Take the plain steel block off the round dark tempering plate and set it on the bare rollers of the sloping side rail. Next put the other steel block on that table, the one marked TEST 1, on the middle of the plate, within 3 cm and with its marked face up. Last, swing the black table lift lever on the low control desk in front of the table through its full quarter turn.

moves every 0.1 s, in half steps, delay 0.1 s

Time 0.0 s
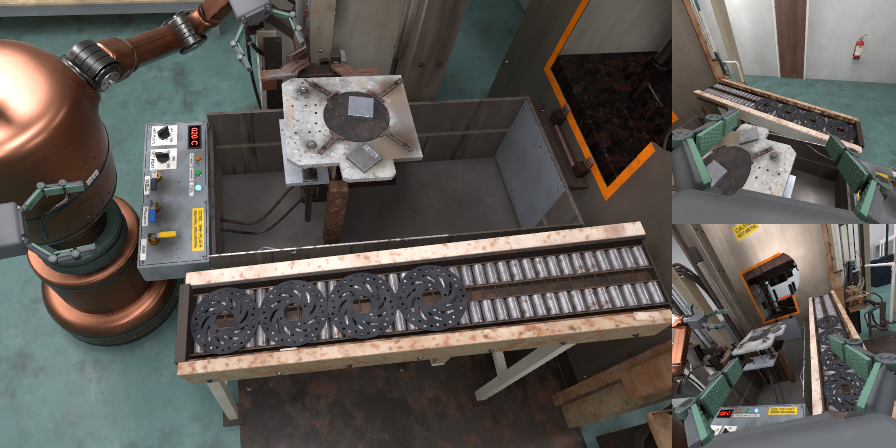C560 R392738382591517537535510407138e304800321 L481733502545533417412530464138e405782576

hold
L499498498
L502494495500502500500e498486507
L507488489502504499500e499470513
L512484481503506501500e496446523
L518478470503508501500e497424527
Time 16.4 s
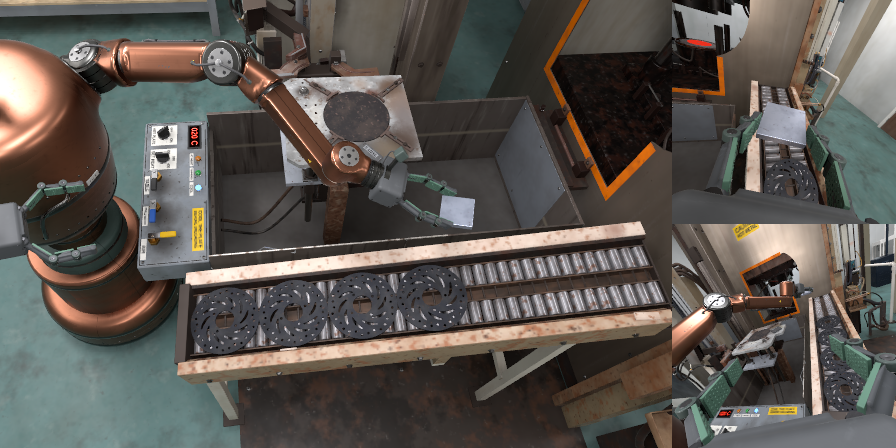C560 R392738382591517537535510407138e304800321 L585748404593532480479501402077e456716476

R499514498e492506490 L497512499e507524508
R499528498e489514483 L499528498e515542516
R501542497e491524476 L503546501e521560522
R502552499e494536479 L504552499e523566521
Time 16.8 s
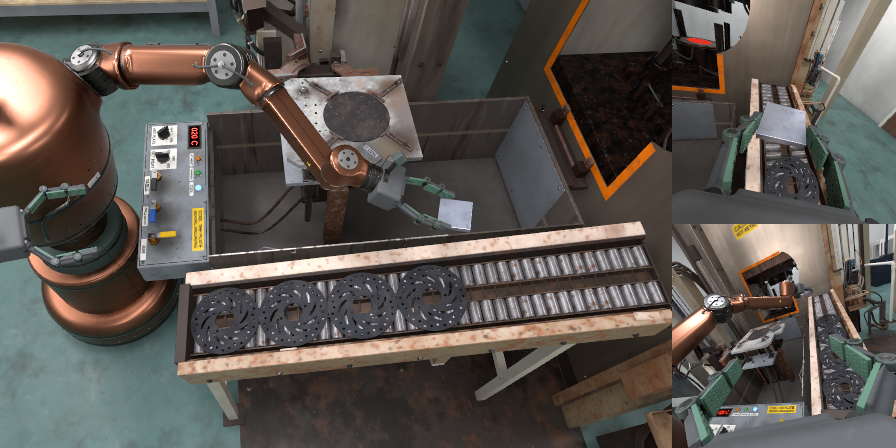C560 R393743382591517537535510407138e302803318 L585754403593532480479501402077e458722478

R502562499501500502500e492550486 L501558502e524572523
R505568496503500501500e492558495 L498556501e523570521
R510568492503500503500e497562497 L500554500e522564519
R513568489504500505500e503562497 L500548500e519558516
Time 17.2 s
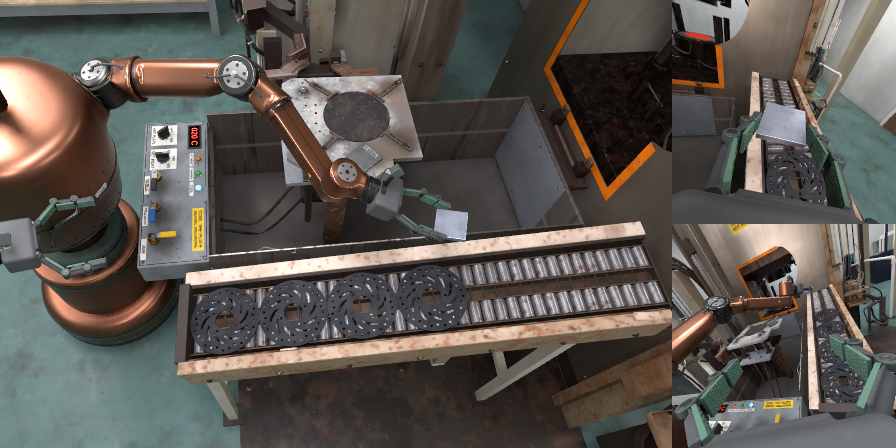C560 R394755381591518537535512407138e300813317 L585765404593532481479501402077e463735481

R513562489504500505500e509558495 L499542498e518554514
R513566489504500505500e505560496 L498542501e518556514
R514564491504500505500e506558493 L498540501e518556514
R513564489e508556493 L498542501502500499500e518556514
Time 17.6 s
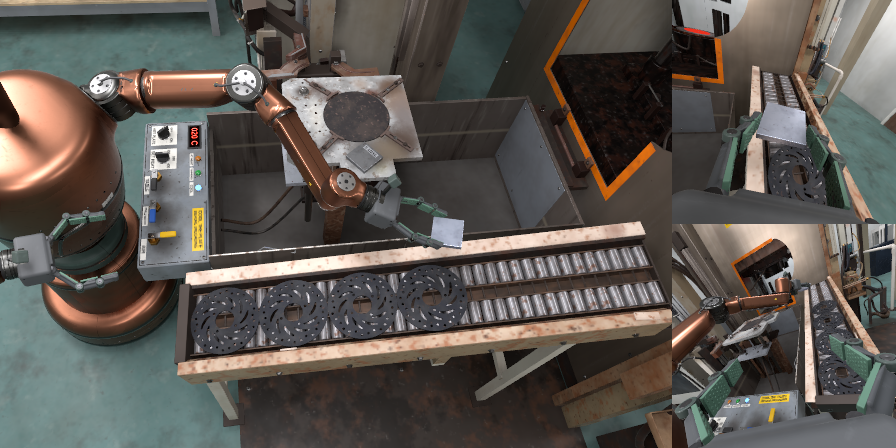C560 R396766379591520537535515407138e301821316 L585773403593532480479501402077e465742483

R517570487504500505500e507562495 L499546498e519560516
R515570488504500505500e508562493 L500542500e518560514
R517576487505500507500e507564495 L497546499e519564516
R515572488504500505500e508562493 L499542503e520562518
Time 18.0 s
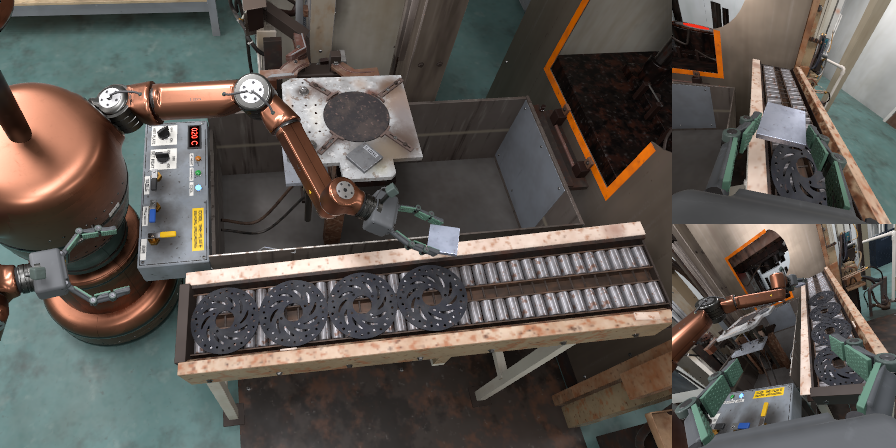C560 R399779377590522538534518408138e302832315 L585782403593532481479502402077e469753486

R517576487505500507500e505566496 L498546501e520568518
R515574488505500507500e507564495 L498542501e519566516
R515572488505500507500e507562495 L497542499e519566516
R515570488504500505500e507560495 L496534501499500496500e519566516
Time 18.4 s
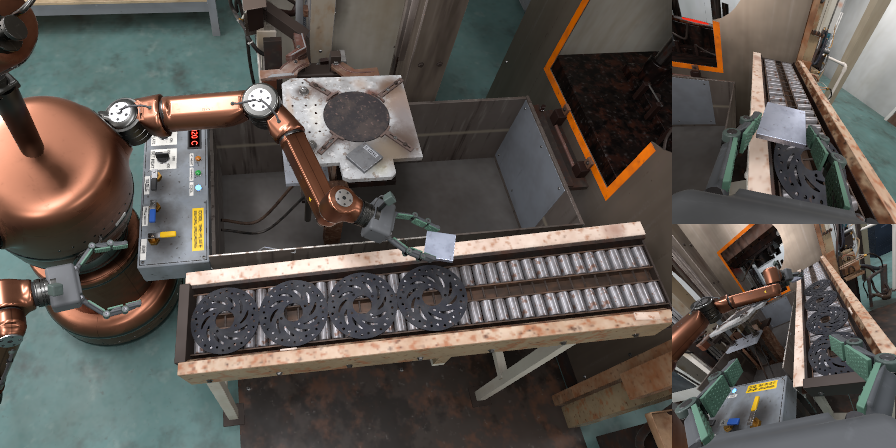C560 R403795374589525539533523409138e304847314 L585792403593532481479502402077e473768490

R513564489504500505500e511556489 L496530501e517566517
R512552491e519544482 L497520503e517564517
R505530496501500504500e518528485 L497506503499500496500e513550512
Re510510492 L495494504e507530508
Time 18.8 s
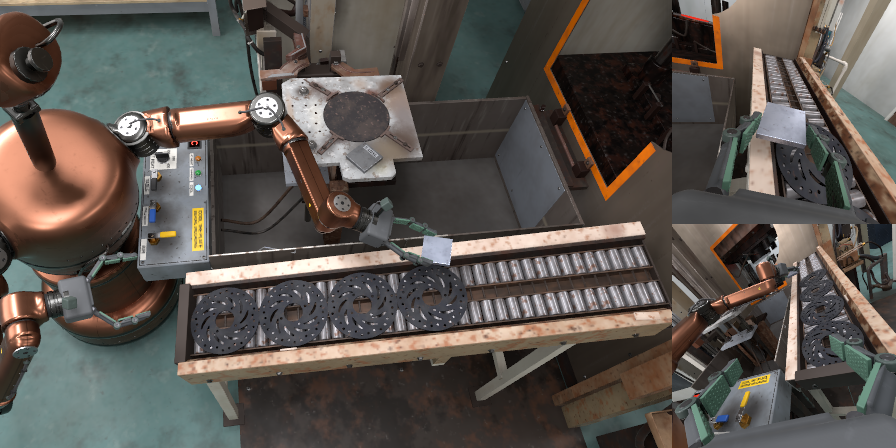C560 R405804373588526539533526409138e305855313 L585797404593532481479502402077e476776492

Le501512504
hold
R499504498 L499502498
hold
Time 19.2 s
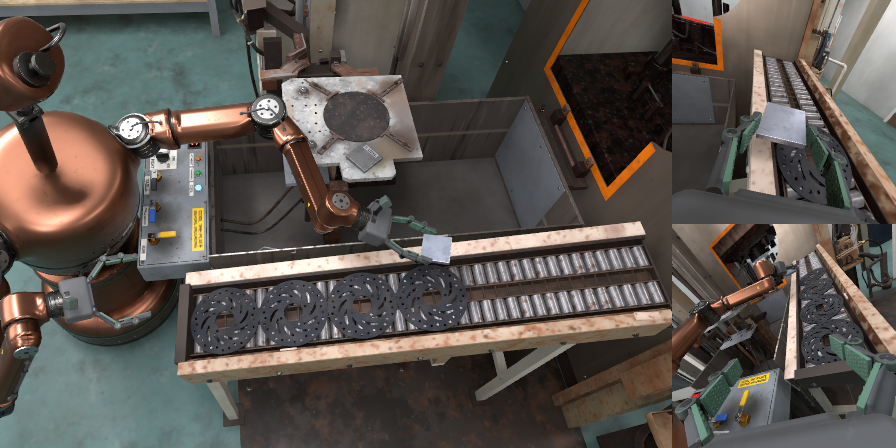C560 R405805373588527539533526409138e307855312 L584797404593531480479501402077e476780493

hold
hold
Le497478499
Le494458496
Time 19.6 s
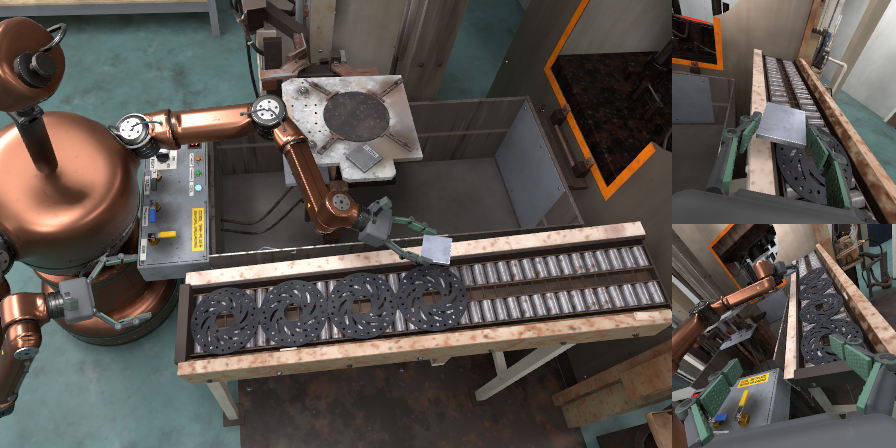C560 R405805372588527539533526409138e306856312 L584797404593531480479501402077e476780493

Le492448495
Le491450493
Le489452493
Le490456491
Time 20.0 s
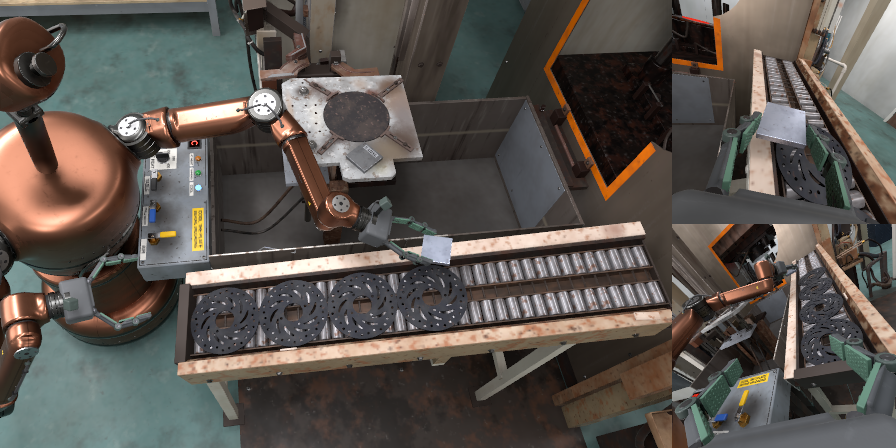C560 R405805372588527539533526409138e306856312 L585797404593531480479501402077e475770492

Le489456489
Le489456487
Le485452484
Le485454482
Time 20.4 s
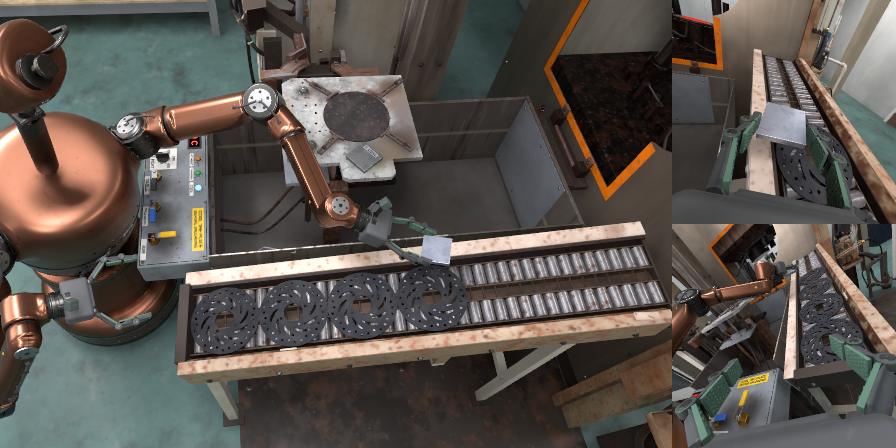C560 R405805372588527539533526409138e307856311 L584797404593531480479501402077e473764490

Le484454480
Le488466481
hold
hold
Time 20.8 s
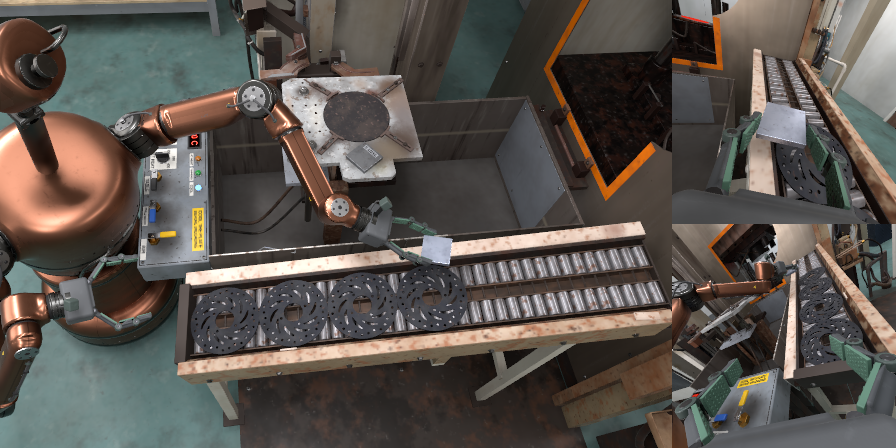C560 R405805372588527539533526409138e307856312 L585797404593531480479501402077e471756487

hold
hold
L520498490500500500500
L542502480501500502500e515530460
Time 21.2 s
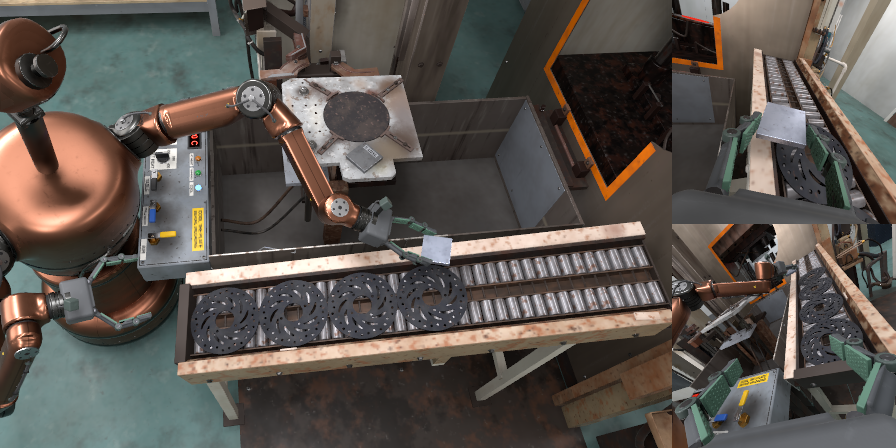C560 R405805372588527539533526409138e307856312 L585797404593531480479501402077e470756485

L568510466501500504500e523560438
L581520459501500504500e525578418
L585530459501500504500e521588398
L576536463501500502500
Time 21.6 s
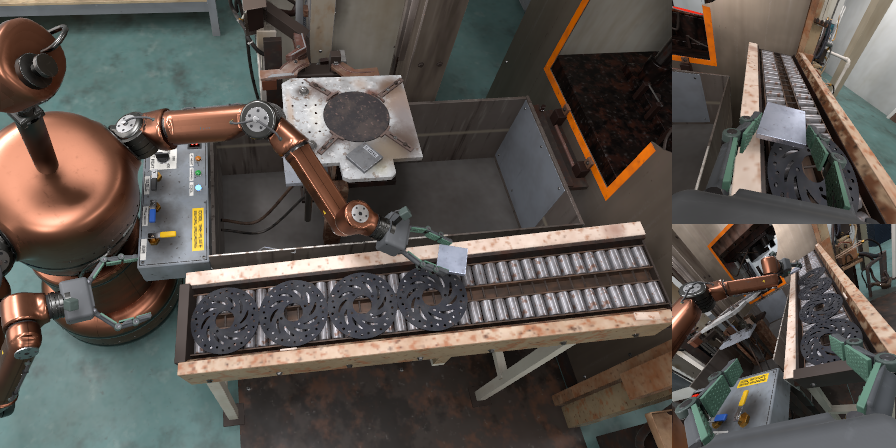C560 R405805372588527539532526409138e307856312 L599801396591536480479502402077e474767470

L560538471500498500500
L543530479499498498500
L522512490
L507500497
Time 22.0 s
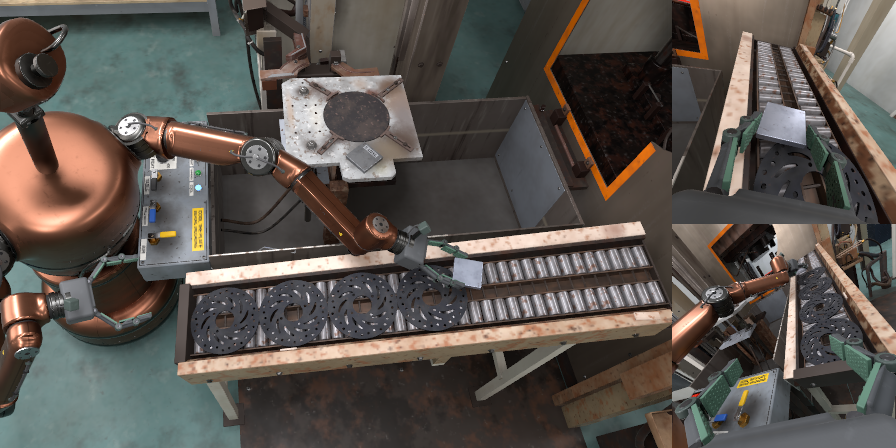C560 R405805372588527539532526409138e307856312 L608807392591537481479501402077e474780455

hold
hold
hold
L506506498500500500500
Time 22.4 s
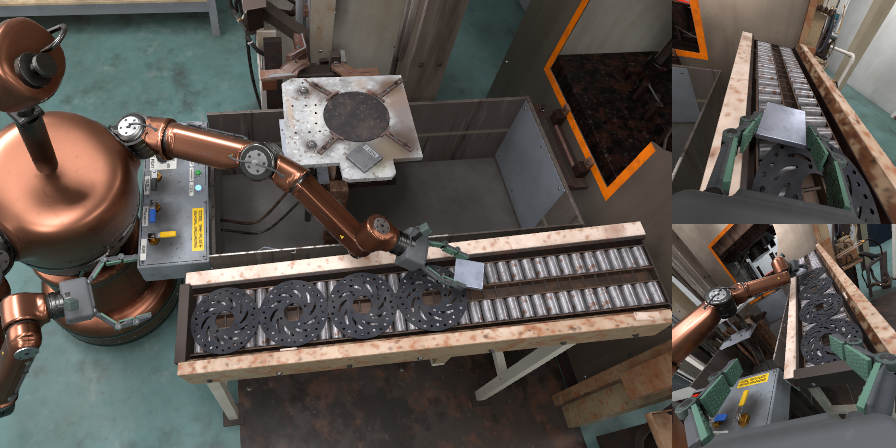C560 R405805372588527539533526409138e307856312 L608808392591537481479501402077e473780455

L510514498
L509522496
L506520500
L502510499
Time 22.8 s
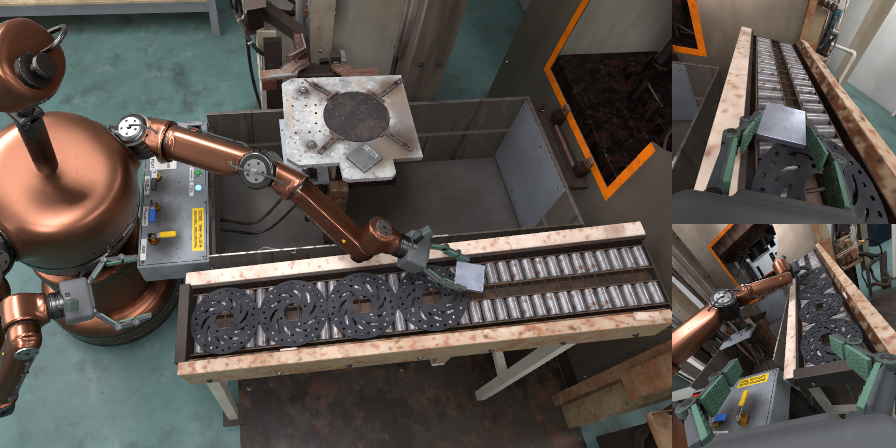C560 R405805372588527539533526409138e307856312 L610812392591537481479502402077e473785450

hold
hold
hold
L500498500500500500514
L500498500500500500508
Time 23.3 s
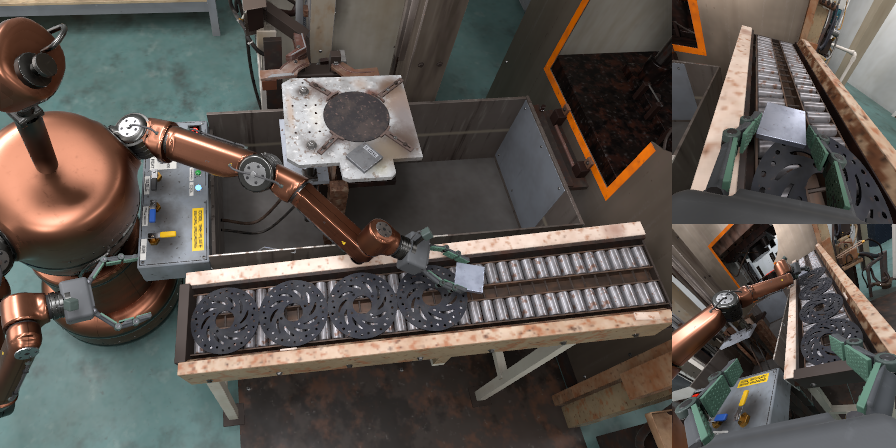C560 R405805372588527539533526409138e307856312 L610812392591537481479501402077e473786450

hold
hold
hold
hold
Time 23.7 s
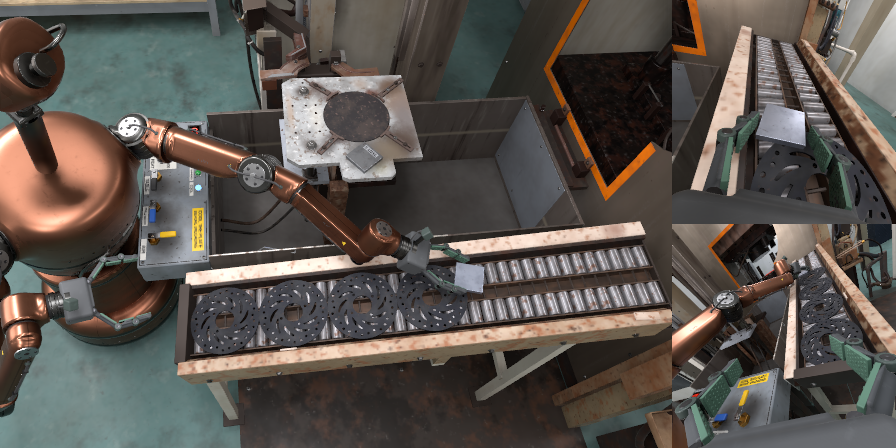C560 R405805372588527539533526409138e306856312 L610812391591537481479501402085e472787449

L490494502501500502500
L474484504505500507500
L458476507506498511500
L449480511507498512500
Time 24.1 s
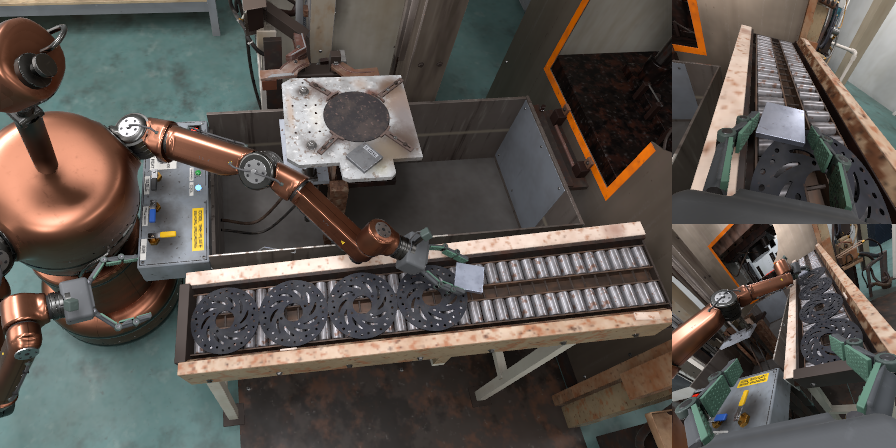C560 R405805372588527539533526409138e307856312 L608811392590539482479503402085e474780455

L456492508504500511500
L474500505
hold
hold
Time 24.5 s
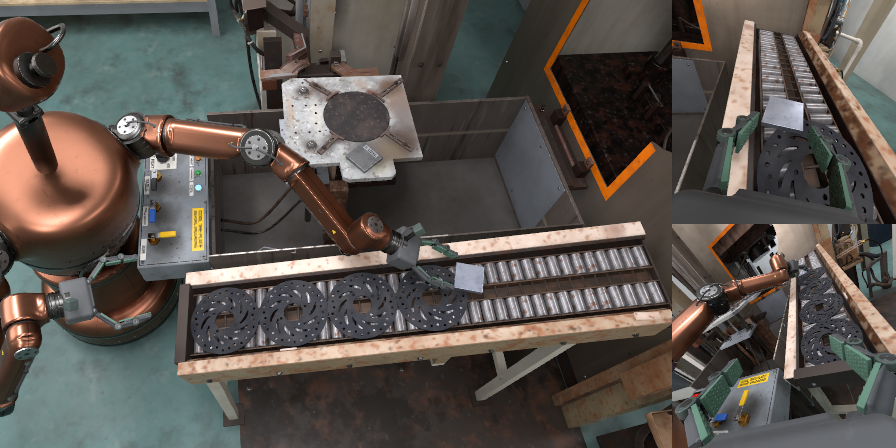C560 R405805372588527539533526409138e306856312 L601809393588544483479504402085e474773461

hold
hold
L500498500500500500460
L500498500502500499460
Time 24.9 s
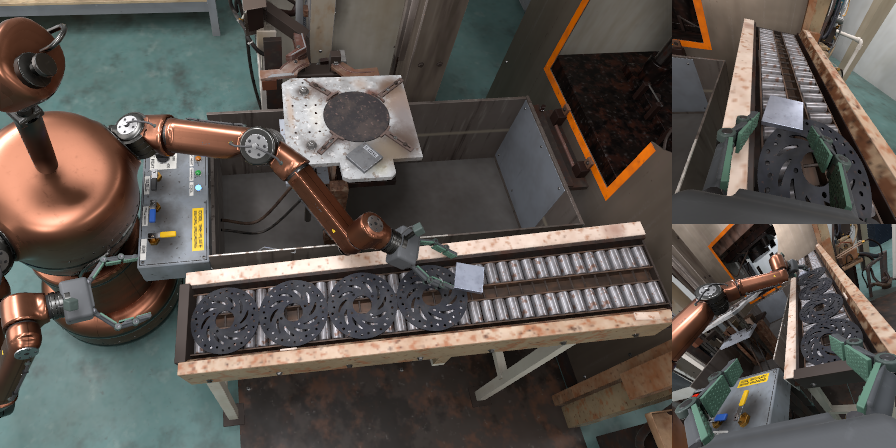C560 R405805372588527539533526409138e307856312 L601809393588545483479504402085e474773461

L501500502500500500460
L499500503
hold
hold
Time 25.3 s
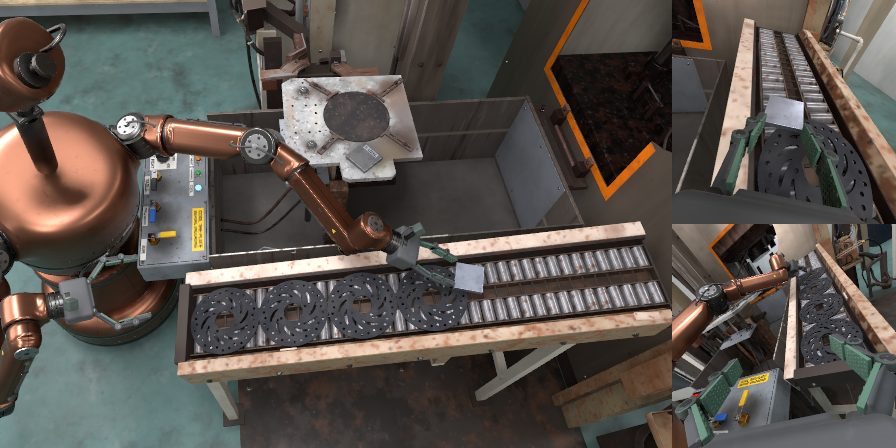C560 R405805372588527539533526409138e307856312 L601810393588545483479504402053e474773461

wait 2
L500498500
hold
L504506499501498497500
L510518498500498496500
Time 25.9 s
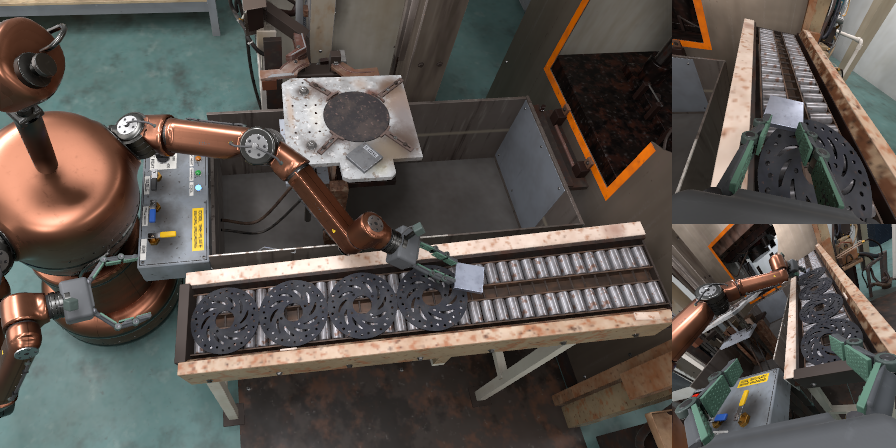C560 R405805372588527539533526409138e307856312 L601809393588545483479504402044e474773461

L519522499499496492500
L529514502496498489500
L536500504496500484500
L541498506496500484500
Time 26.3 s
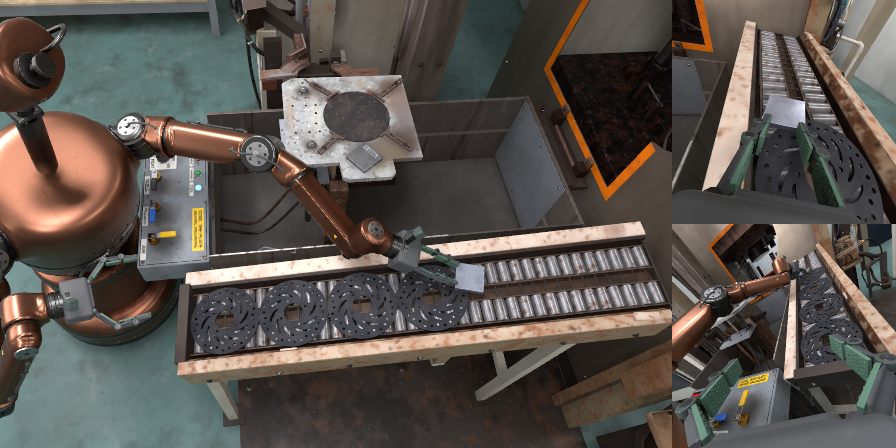C560 R405805372588527539533526409138e307856312 L605812393590540484481504402044e474780457

L543500505498500484500
L540500504498500484500
L531500503499500487500
hold
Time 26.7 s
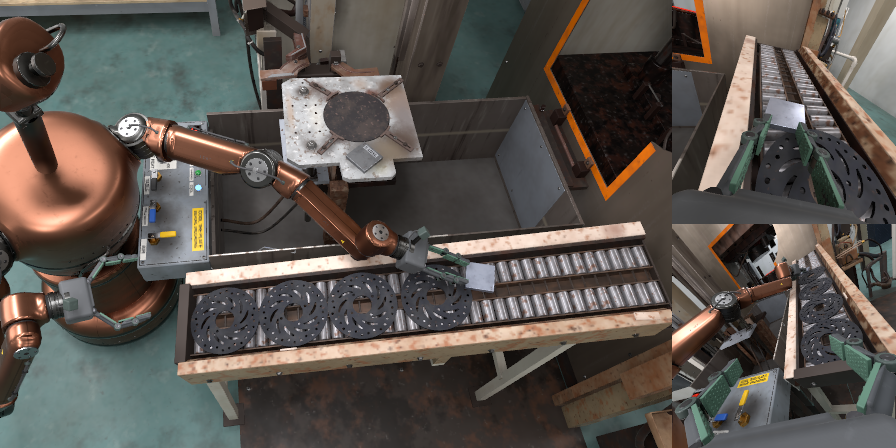C560 R405805372588527539532526409138e307856312 L612812394594530483481504402044e473791449

L504498500499500496500
hold
L501498502
hold
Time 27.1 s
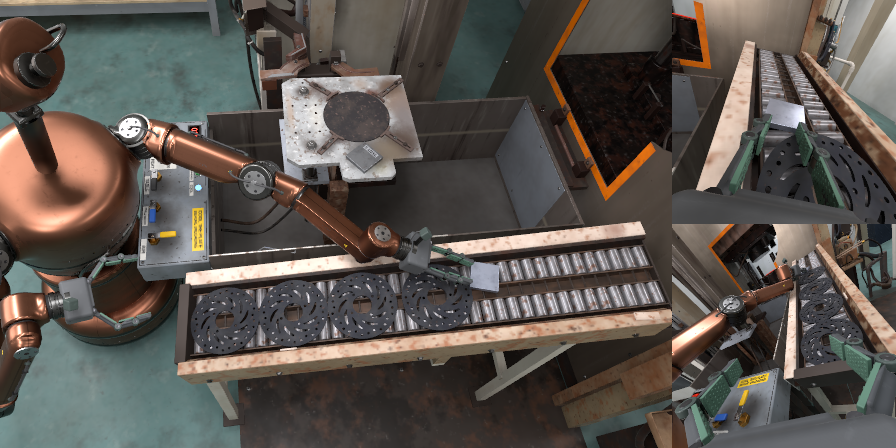C560 R405805372588527539533526409138e307856312 L613812394594528483481504402044e472793448

hold
hold
hold
hold
L500500500
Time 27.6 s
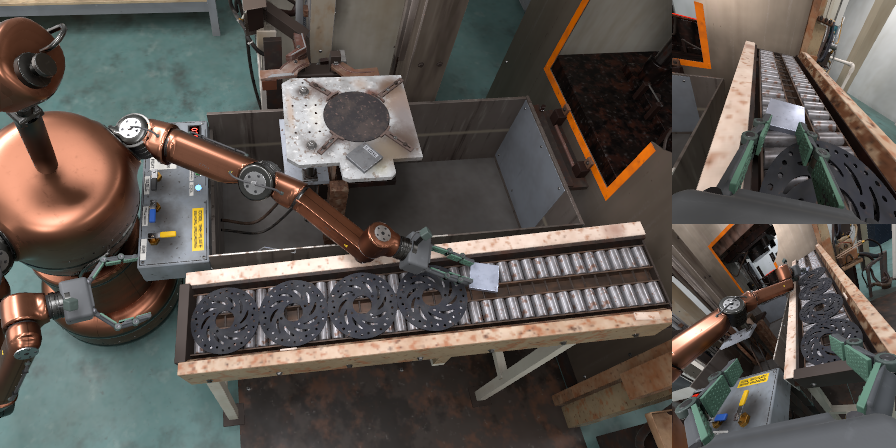C560 R405805372588527539533526409138e307856312 L613812394595528483481504402044e472793448

hold
hold
hold
L492500501500500506523
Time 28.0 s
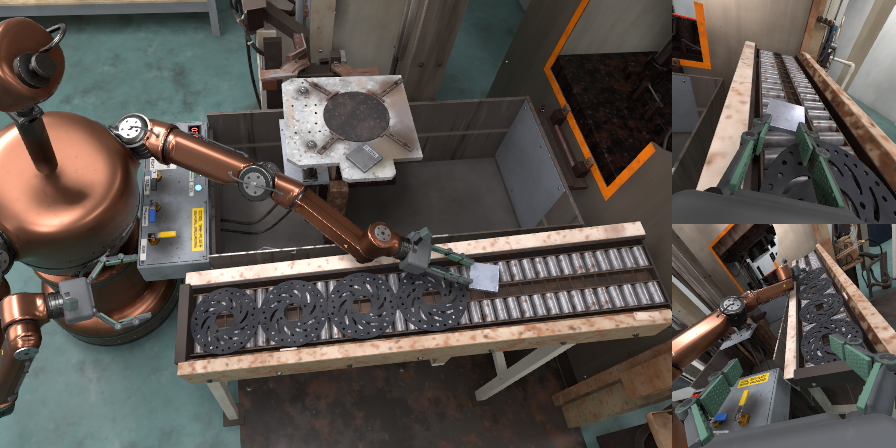C560 R405805372588527539533526409138e307856312 L613812394595528483481504402044e472794447

L480492499502498512500
L470464499502496516500
L463438503502494516500
L458414518499488515500
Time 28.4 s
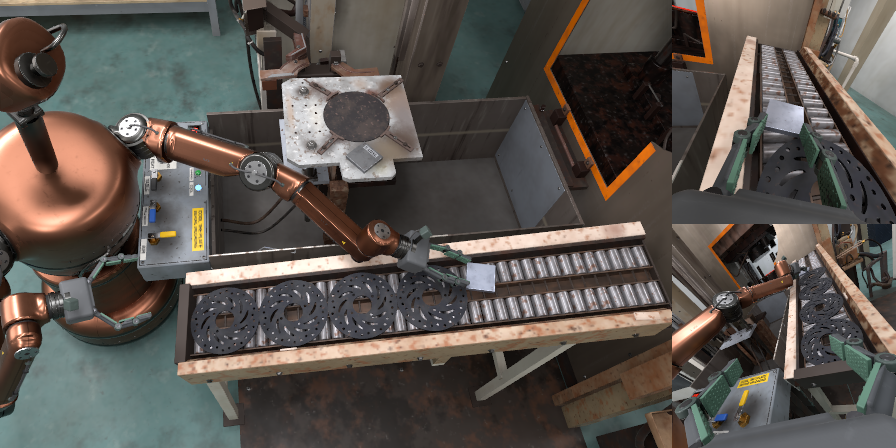C560 R405805372588527539533526409138e307856312 L609807393592535485483504402067e473783452

L454402537497482514500
L449400558494478513500
L444406573494476513500
L439418583495474515500
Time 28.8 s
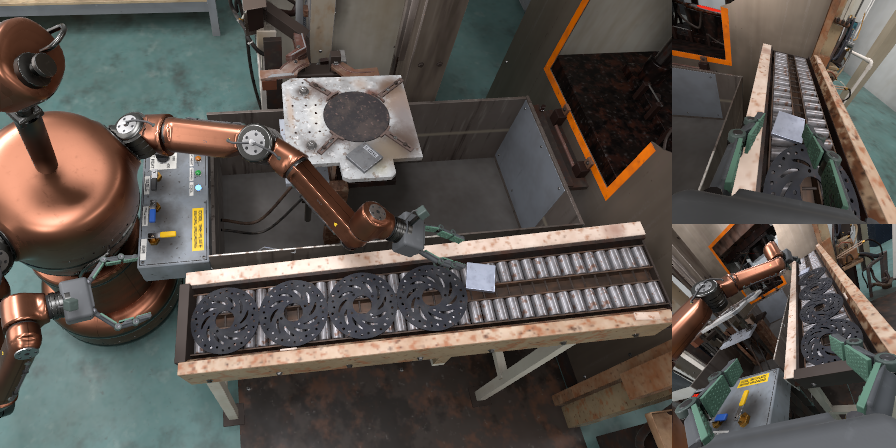C560 R405805372588526539533526409138e306856312 L600790402591542495495500400067e472765464

L435428589496472517500
L426440592494468517500
L420452594494466517500
L414464595494466517500
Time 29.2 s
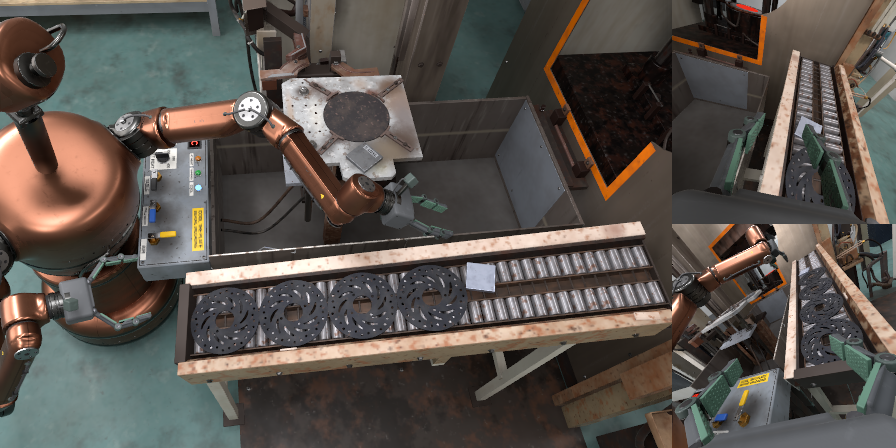C560 R405805372588526539533526409138e306856312 L589779416587549508511497401067e471756474

L412472595494466519500
L410478596494464519500
L408482595493462520500e481468550
L407488593493462520500e481474550
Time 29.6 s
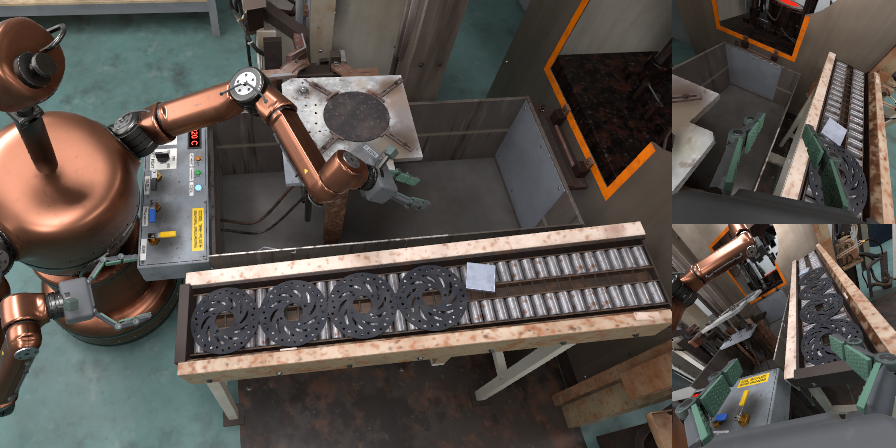C560 R405805372588527539533526409138e306856312 L571774435576560524534495406067e467748489

L407490593493462520500e480476548
L406492596495462521500e480480548
L408492595495462521500e477480547
L408490590494464519500e477482547
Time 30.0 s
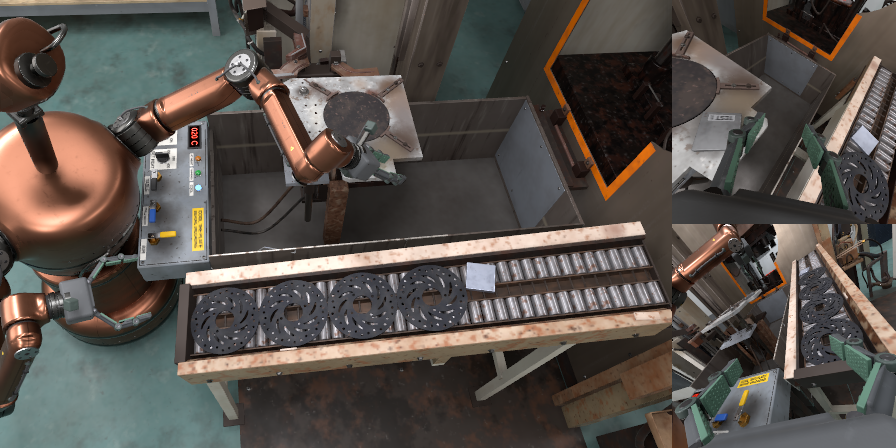C560 R405805372588527539533526409138e306856312 L554772452562569537554496416067e463744500

L414490584494466517500e481490546
L430494569496472517500e486494535
L448494554496478512500
L469498531499486509500
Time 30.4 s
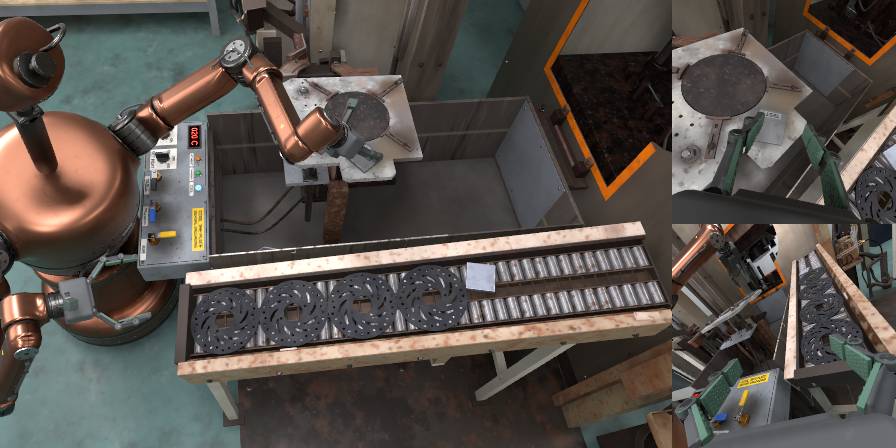C560 R405805372588527539533526409138e306856312 L541770465549576543568499426067e459743508

hold
hold
L500498500
hold
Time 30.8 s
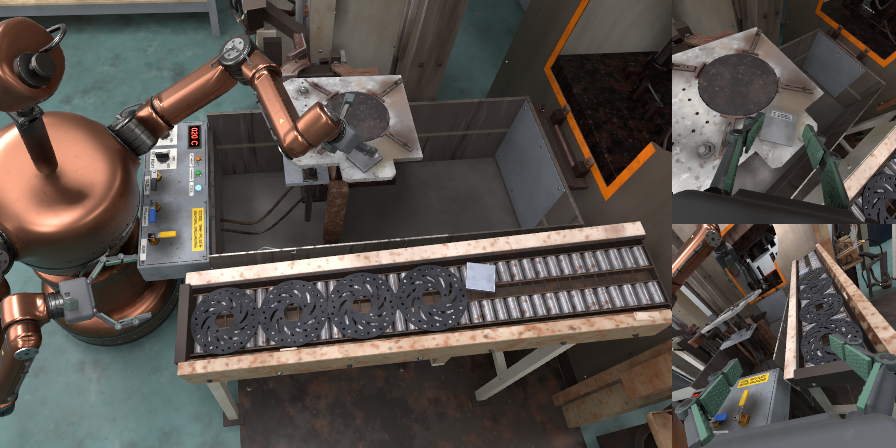C560 R405805372588527539533526409138e306856312 L539771467546577545570500428067e459743508

hold
R500498500 L500500500
R498494501
R499492503e493488498 L500502500e496492501
R499488503e487484501 Le497488503
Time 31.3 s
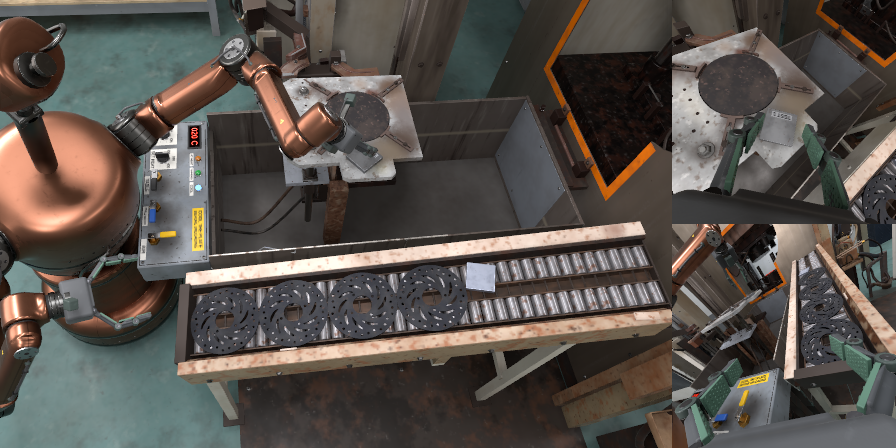C560 R405805372588527539533526409138e307856312 L539771467546577545570500429067e459743508

R498484501e486480503
R498480501499500498500e488480502 Le496484501
R500478500e490476502 Le494482502
R500476500e489472504 Le494478502
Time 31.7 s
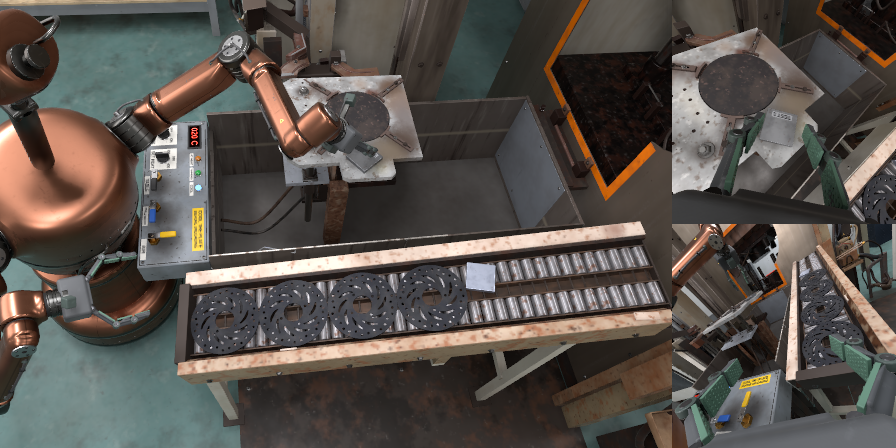C560 R405801373588526539533526409138e304851312 L540771467546577545570500429067e458739508

R498472501e488470507 Le493476503
R498470501e488466507 Le493472503
R498466501e488464507 Le493470503
R498464501e488460509 Le493468503
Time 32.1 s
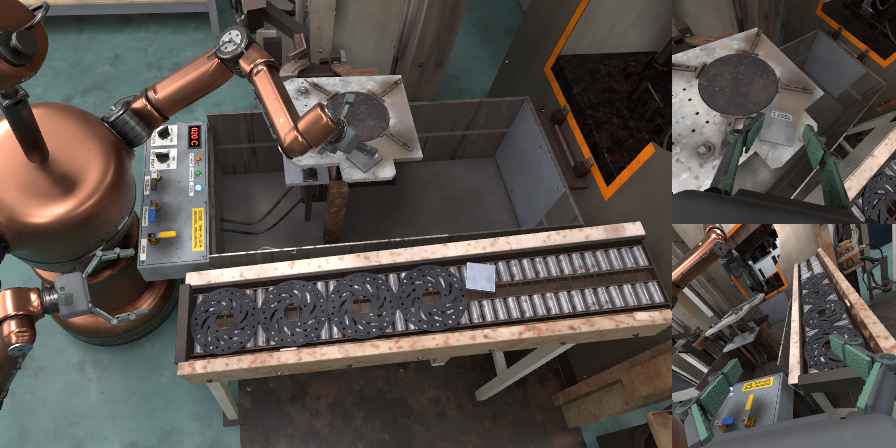C560 R405796373588526539533525409138e302845313 L539771467546577545570501429067e457734509

R498460501e486458509 Le493466503
R499460503e486454509 Le493464503
R500458500e485452510 L500502500e492464501
R500456500e485450510 Le492462501
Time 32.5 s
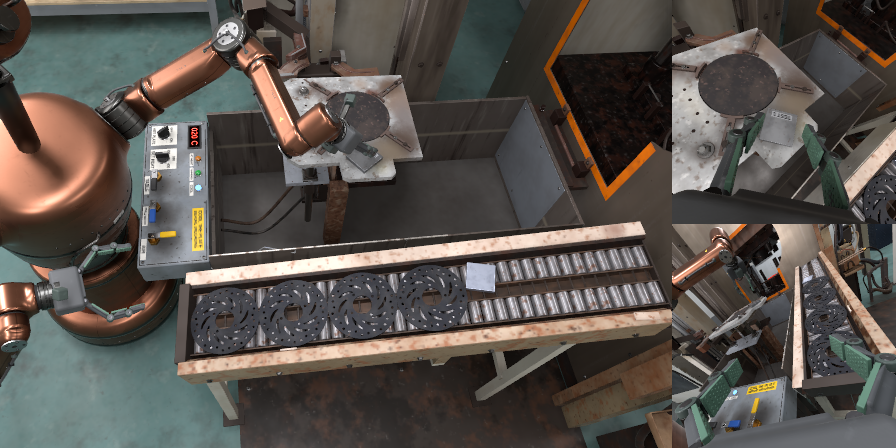C560 R405789373588526539533525409138e300837314 L539771467546576545570501429067e456728509

R498452501e485448510 Le492460501
R498450501e486446509 Le493458498
R500448500e488446509 Le493460498
R500448500e488444509 Le493460498
